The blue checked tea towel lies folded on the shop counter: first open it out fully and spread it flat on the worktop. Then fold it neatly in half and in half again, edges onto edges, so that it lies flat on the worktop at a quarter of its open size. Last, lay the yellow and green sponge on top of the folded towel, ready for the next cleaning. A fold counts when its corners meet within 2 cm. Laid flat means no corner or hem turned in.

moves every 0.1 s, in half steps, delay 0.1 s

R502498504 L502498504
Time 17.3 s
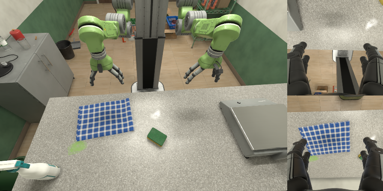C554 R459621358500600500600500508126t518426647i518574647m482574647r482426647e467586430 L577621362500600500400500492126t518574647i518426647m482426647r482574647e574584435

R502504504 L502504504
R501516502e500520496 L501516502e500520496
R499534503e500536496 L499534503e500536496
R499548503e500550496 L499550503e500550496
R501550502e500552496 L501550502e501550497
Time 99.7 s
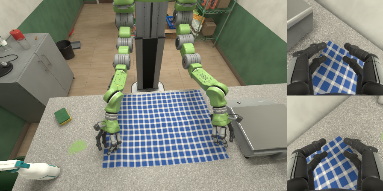C554 R461664287486564425415531542039t518472646i518528647m482528647r482472647e471635411 L605664296520564426420468450039t518528647i518473647m482472646r482527646e582640418

R490502591549546455500 L497502592545452549500
R488506592550550461500 L497508592547450544500
R487510590550552465500 L496510590547446540500
R489520589552554469500 L496520590549444534500
R489530585554554474500e482466466 L496528586551442529500e513436481
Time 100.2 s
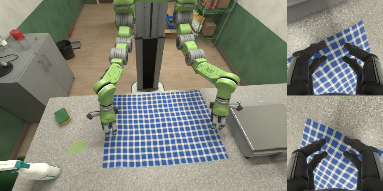C554 R458667312494594466459528587039t518472646i518528647m482528647r482472647e468624410 L603667322509594467470471409039t518528647i518472647m482472646r482527646e584631417

R491538566549550481500e484476461 L497536570546448523500e512438474
R494540543539540488500 L499540545538458515500
R496528524524526495500 L501530526526474508500
R500510513510510498500e498488486
R502500508502502499500e499504494 Le502492495
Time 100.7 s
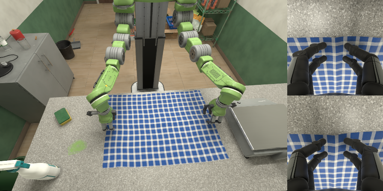C554 R456676324500600500493500600039t518472646i518528647m482528647r482472647e464617403 L602676335500600500506500400039t518528647i518472647m482472646r482527646e587619412

hold
hold
R501498506
hold
R500502504 L499504503
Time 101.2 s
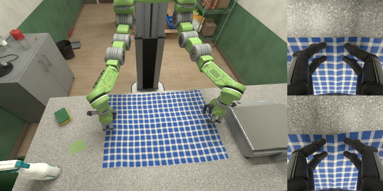C554 R456676325500600500493500600039t518472646i518528647m482528647r482472647e464618402 L603676335500600500507500400039t518528647i518473647m482472646r482527646e587618412

R500514504 L501516502
R498524505 L500526500
R498524505 L501524502
R500514504 L500514504
hold
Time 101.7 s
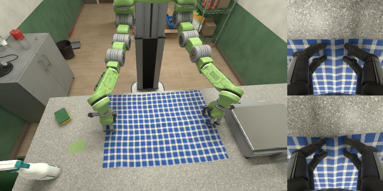C554 R456680324500600500493500600039t518472646i518528647m482528647r482473647e464620402 L603680334500600500507500400039t518528646i518472646m482472646r482527646e587619411

L498504505
R502504504 L500504504
Li500499500
Rr500499500
Rt500503500i500497500m500496500r500504500 Lt500496500i500503500m500503500r500497500
Rt500504500i500495500m500495500r500505500 L500504504t500495500i500504500m500504500r500496500
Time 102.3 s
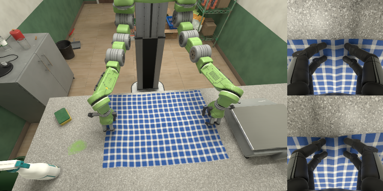C554 R456680325500600500493500600039t518472646i518528646m482528647r482473647e464620402 L603680335500600500507500400039t518528647i518473646m482472646r482527646e587619411

Rt500504500
Rt500504500i500496500m500495500r500505500 Lt500495500i500504500m500504500r500496500
Rt500504500i500496500m500495500r500505500 Lt500495500i500504500m500504500r500496500
Rt500504500i500496500r500505500 Lm500504500r500496500
Rt500504500i500496500m500496500r500505500 Lt500496500i500504500m500504500r500496500
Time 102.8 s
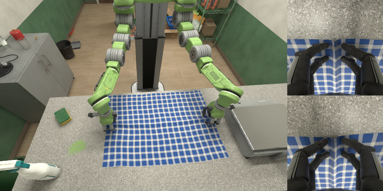C554 R456680324500600500493500600028t518478646i518522646m482522646r482478646e464620402 L603680334500600500507500400027t518521646i518478646m482477646r482522646e587619411

Rt500504500i500496500m500496500r500505500 Lt500496500m500504500r500496500
Rt500504500i500496500m500496500r500505500 Lt500496501i500503501m500504501r500496501
Rt500504500m500496500r500505500 Lt500496501i500503501m500504501r500496501
Rt500504500i500496500m500496500r500505500 Lt500495500i500504500m500504500r500496500
Rt500504500m500496500r500505500 Lt500494500i500505500m500505500r500494500
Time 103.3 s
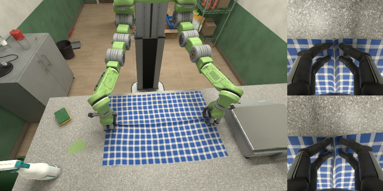C554 R456680324500600500493500600016t518485646i518516646m482516646r482486646e464620402 L603680334500600500507500400016t518515647i518482647m482482647r482516647e587619411

Rt500504500i500497500m500496500r500505500 Lt500494500i500505500m500506500r500494500
Rt500504500i500497500m500496500r500505500 Lt500495500i500504500r500495500
Rt500504500i500497500m500496500r500505500 Lt500495500i500505500m500505500r500495500
Rt500504500i500497500m500495500r500505500 Lt500494500i500505500m500506500r500494500
Rt500504501i500496501r500505500 Li500505500
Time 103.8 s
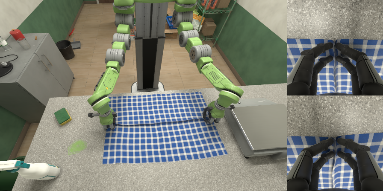C554 R456680324500600500493500600005t518491646i518512646m482512647r482491647e464620402 L603680334500600500506500400003t518507647i518488647m482488647r482510647e587619411

Rt500504501m500495500r500506500 Li500506500m500506500r500494500
Rt500505500i500496500m500495500r500506500 Lt500499499i500507499m500506499r500493499
Rt500506499i500494499m500494499r500507499 Li500502499m500507499
Rt500507499i500493499m500493499r500503499 Lm500506499r500496499
Rt500503499i500496499m500497499 Lt500493497i500508496m500509496r500491496
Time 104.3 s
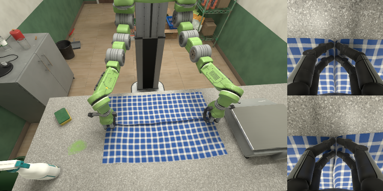C554 R456680324500600499493501600001t518494648i518511648m482510648r482494648e464620402 L603680334500600499507499400001t518507648i518489648m482491648r482507648e587619411

Rt500506497i500492497m500491496r500510496 Lt500489496i500514494m500514493r500486493
Rt500511495i500486494m500486494r500516493 Lt500487495i500517493m500517492r500482491
Rt500513494i500483492m500482492r500520491 Lm500517492
Rr500519491
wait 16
R499476507494500501500 L499476507495500498500
R500442509487500501500 L500442509487500495500
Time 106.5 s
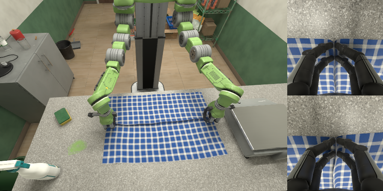C554 R456680324500600499493501600000t518494648i518510648m482510648r482495648e464620402 L603680334500600500506500400000t518505648i518489648m482491648r482507648e587619411

R500406509479500503500 L498406510480498494500
R501386511475498503500 L498386514475498494500
R501378513475498503500 L498376514474500492500
R501378511475500503500 L499378512475500494500
R501382506475500503500 L500382509477500493500
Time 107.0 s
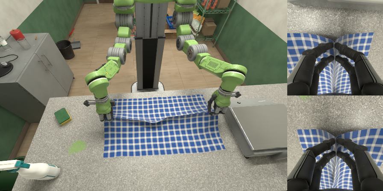C554 R456657325498598481492518598000t518494648i518510648m482510648r482495648e465622410 L602657336505598481507481402000t518505648i518489648m482491648r482507648e585622419

R501384506475500503500 L501384511477498493500
R502382508475498503500 L499382512475498494500t500488494
R501384511475498503500 L498384514475500494500
R501402511479500503500 L499402516480500494500
R500426509484500503500 L500426513484500494500
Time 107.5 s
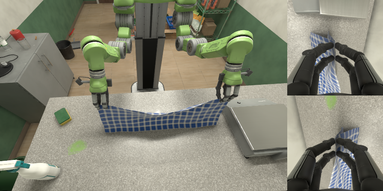C554 R456626326496591459491540591000t518494648i518510647m482510648r482495648e465615414 L602627337511591460506460409000t518505648i518489648m482491648r482507648e584615423

R500460504 L500462509
R500486500496500502500 L499488503497500499500
hold
R501502502
hold
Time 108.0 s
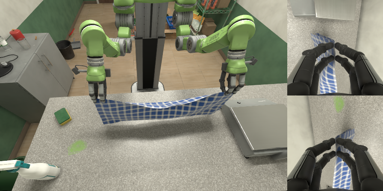C554 R456616326494588452490547588000t518494648i518510647m482510648r482495648e466612415 L602617338513588454504453412000t518505648i518489647m482491648r482507648e583613424

hold
R499496507
hold
R500498504
hold
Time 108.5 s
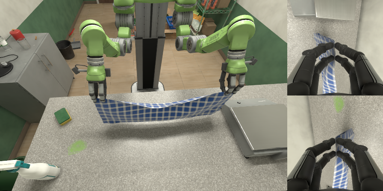C554 R456616327494588452490547588000t518494648i518510647m482510648r482495648e466612415 L602617338513588454504453412000t518505648i518489647m482491648r482507648e583613424

hold
hold
hold
hold
hold
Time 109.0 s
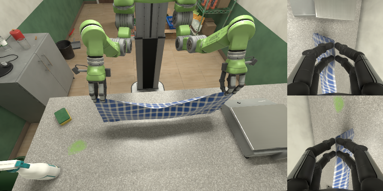C554 R456616327494588452490547588000t518494648i518510647m482510648r482495648e466612415 L602617338513588454504453412000t518505648i518489647m482491648r482507648e583613424

hold
hold
hold
hold
R502498462489500501500 L506498462489500496500
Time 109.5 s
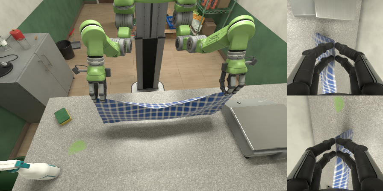C554 R456616327494588452490547588000t518494648i518510647m482510648r482495648e466612415 L602617338513588454505453412000t518505648i518489647m482491648r482507648e583613424

R501500418477500502500 L513498419478500495500
R504506392470500503500 L512504390471500494500
R508510386467500505500 L510510385467500491500
R510508398467500505500 L505510398467500491500
R509510421469500504500 L505510420470500492500
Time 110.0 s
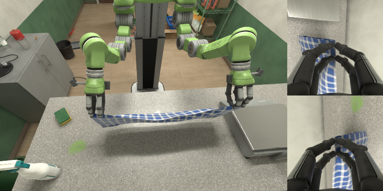C554 R457617309493580440489559580000t518494648i518510647m482510648r482495648e467615407 L605617321517580442503441419000t518505648i518489647m482491648r482507648e584615416

R506524455478500501500 L503522454480500494500
R503540488 L500542487
R498558519500500500500 L500558518500500500500
R495566540506500499500 L497566541506500504500
R494562562513500499500 L497562563511500504500
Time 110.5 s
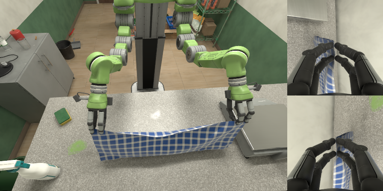C554 R458626296491569428488571570000t518494648i518510647m482510648r482495648e468624406 L606626307520569431500429429000t518505648i518489647m482491648r482507648e583624415

R494554582514500498500 L494556582515500504500
R494556600514500498500 L494558600515500504500
R492564610513500499500 L495564611512500503500
R491566613513500499500 L494568613512500503500e494570571
R492566610513500499500 L494566609512500503500e492560572
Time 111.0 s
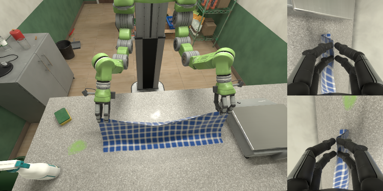C554 R456642317492576436489563577000t518494648i518510647m482510648r482495648e467642418 L604643329518576438502437423000t518505648i518489647m482491648r482507648e582642428

R493564607513500499500 L493564607512500503500e492556572
R493564603513500499500 L493566603512500503500e492554572
R491560599513500499500 L493562598512500503500e490546573
R491558595513500499500e501524539 L494560596512500503500e491540575
R494556591513500499500e505534571 L495556593511500504500e495522542
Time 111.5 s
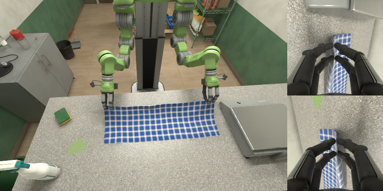C554 R454659344493582443490556582000t518494648i518510647m482510648r482495648e466657439 L602659356516582445503444417000t518505648i518489648m482491648r482507648e580658448

R493554588509500500500e503518545 L494554587510500502500e491534570
R494550580509500500500e506528570 L495550580508500503500e492518544
R496546575508500498500e505516539 L496548575508500503500e489524567
R495540564508500498500e507518557 L498538565507500501500e494512538
R496532553 L496532553e489514547
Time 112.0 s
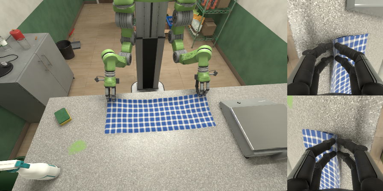C554 R452672366494586450490549586000t518494648i518510647m482510648r482495648e467666456 L600673377514586451504450413000t518505648i518489648m482491648r482507648e577667466

R497518532 L497518530503500501500e493506528
R499506512 Le496500511
R500500500503500501500
hold
hold
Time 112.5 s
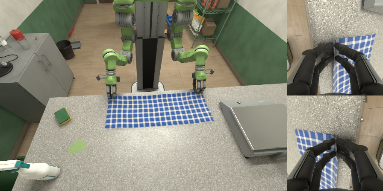C554 R452677373494588452490547588000t518494648i518510647m482510648r482495648e468668463 L599677385513587453504452412000t518505648i518489648m482491648r482507648e576669473

hold
hold
hold
R500500500
hold
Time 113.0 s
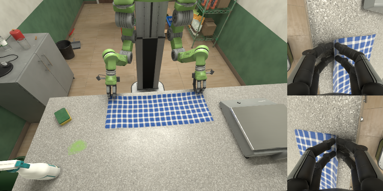C554 R452677373494588453490547588000t518495648i518510647m482510648r482495648e468668463 L599677385513587453504453412000t518505648i518489648m482491648r482507648e576669473

R500500500
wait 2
Rt500510495i500486494m500484493r500515493 Lt500491495i500515493m500514493r500485492
Rt500499497i500496497m500496496r500502496 Lt500502497i500504496m500503496r500497496
Rt500487499i500508499m500508498r500487499 Lt500514499i500492499m500490499r500511499
Rt500483499i500513500m500513499r500482499 Lt500517500i500487500m500486500r500516500
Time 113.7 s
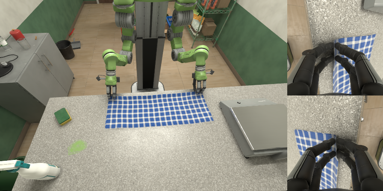C554 R452677373494588453490547588000t518494648i518510647m482510648r482495648e468668463 L599677384513588453504453412000t518506647i518490647m482491647r482507647e576669473

Rt500484500i500515501m500515500r500481500 Lt500515501i500486501m500485501r500517500
Rt500492500i500509500m500509500r500490500 Lt500507500i500492500m500492500r500510500
Rt500498500i500503500m500503500 Lr500504500
hold
hold
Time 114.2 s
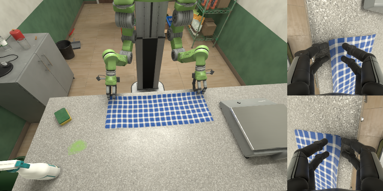C554 R452677373494588453490547588030t518477647i518523647m482523647r482477646e468668463 L599677384513588453504453412030t518523646i518477646m482477646r482523647e576669473

Lr500499500
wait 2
R499488507 L501490506
R499470516 L501472515
R499450521 L499450522
R499434525 L499432525
R497432521 L499432521
R498442514 L498442514
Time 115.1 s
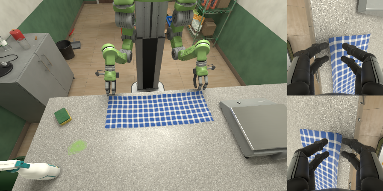C554 R452668376494588452490547588030t518477647i518523647m482523647r482477646e468664463 L599668388513587453504452412030t518523646i518477646m482477646r482523647e576664473

R500462504 L499462507
R501482502 L499482503
hold
hold
hold
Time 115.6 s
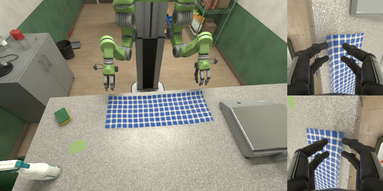C554 R451659378494588453490547588030t518477647i518523647m482523647r482477646e468658461 L599660390513588453504453412030t518523646i518477646m482477646r482523647e576659471

hold
hold
L502500499
hold
L500500500
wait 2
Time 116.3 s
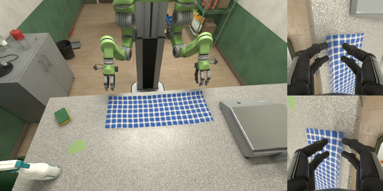C554 R451659378494588453490547588030t518477647i518523647m482523647r482477646e468658461 L599660389513588453504453412030t518523646i518477646m482477646r482523647e576659471

R526492499496514491500t500497500i500503500m500503500r500497500 L475494485506512495500t500503500i500497500m500497500r500503500
R555488494491528480500t500494500i500506500m500506500r500494500 L450490464515528489500t500506500i500494500m500494500r500506500
R580492491489540472500 L424494443521542483500
R596500488486546467500e525520501 L410502432523552483500e488472466
R602506487487548464500 L404508428523556483500
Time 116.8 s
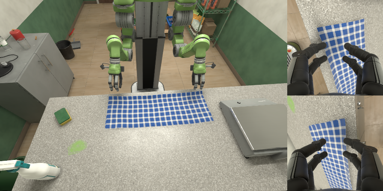C554 R464658376496586448516552584040t518471647i518528647m482528647r482472647e470660460 L588659381512591461481464409040t518528646i518472646m482472646r482528647e575653465

R605508488487548462500 L402508429524558484500
R603508489488548459500 L402510429523558487500
R603512489487548458500 L402514427522558490500
R603514489488548457500 L403518426521558492500
R603516489488546457500 L404520428520560495500
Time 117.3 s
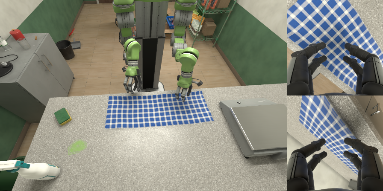C554 R491661372500580439565546560042t518471647i518529647m482529647r482471647e478668459 L563663362508597478434488426042t518529646i518471646m482471646r482529647e567639446

R603518489488544457500 L404522428518562496500
R601520490490542456500 L405522430517560499500
R593522491491540458500 L412526435515556499500
R582524492492536460500 L422528442514552502500
R570528494492532464500e512514501 L435530451511546504500e466454432
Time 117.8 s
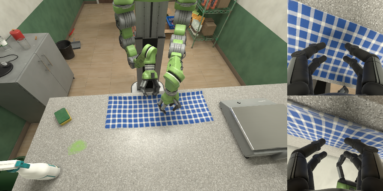C554 R517666369503573432595519525042t518471647i518529647m482529647r482471647e487675458 L539670344503600494405501468042t518529646i518471646m482471646r482529647e555625423

R554532497494526469500e509520509 L451532461509538505500
R535530499496518478500 L467530476504528505500
R516516501497508488500 L484514490
R504502503497502495500 L496502497
L501500502498500501500
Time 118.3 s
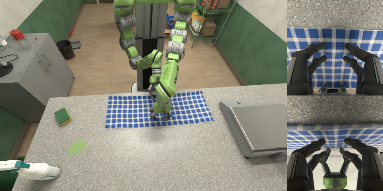C554 R527672368506570429600501508042t518471647i518529647m482529647r482471647e489679460 L529676336500600501400500492042t518529646i518471646m482471646r482529647e549614411

hold
hold
hold
L502498504
hold
L503496505
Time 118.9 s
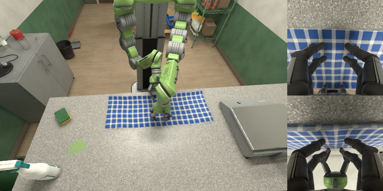C554 R527672368506570428600500508042t518471647i518529647m482529647r482471647e489679460 L529677336500600500400500492042t518529646i518471646m482471646r482529647e549615411

hold
L503498505
R501498502
hold
R501500502
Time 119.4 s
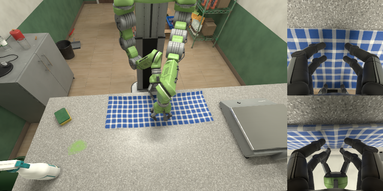C554 R527672368506570428600500508042t518471647i518529647m482529647r482471647e489679460 L529676336500600500400500492042t518529646i518471646m482471646r482529647e549615411

R500514500 L500508504
R498528501 L497520504
R498530501 L497522504
R498518501 L499516503
R501508502
